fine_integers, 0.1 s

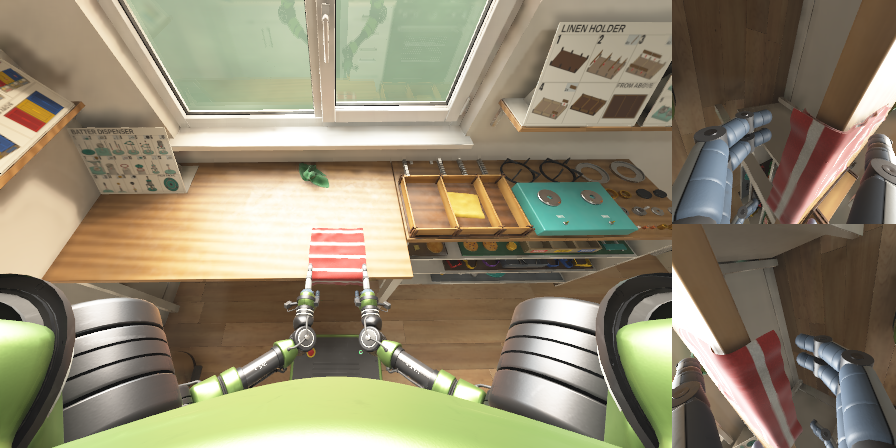R 357 -100 739, 65 11 -76, -76 12 -64, 101, tips 0 -97 133, 12 21 146, -12 21 146. L 358 89 738, 64 -11 -76, 77 11 63, 101, tips 0 97 132, 12 -22 147, -12 -21 147. Base. Head 0 58. Camera 99 0 1646, 53 0 -85, 0 -100 0
35658,-10043,73926,-16921,18358,-5105,10093,0,-9689,13273,1151,2105,14635,-1152,2122,14641,35750,8880,73834,17056,18268,5102,10118,0,9699,13250,1151,-2158,14661,-1152,-2101,14692,0,0,0,-13,10129

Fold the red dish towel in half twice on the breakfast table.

36784,-9948,73299,-16934,18358,-5108,10100,0,-9708,13281,1152,2191,14690,-1152,2132,14680,36876,8876,73307,17061,18267,5093,10067,0,9685,13239,1152,-2190,14667,-1151,-2132,14696,-25,-3,0,-11,10128
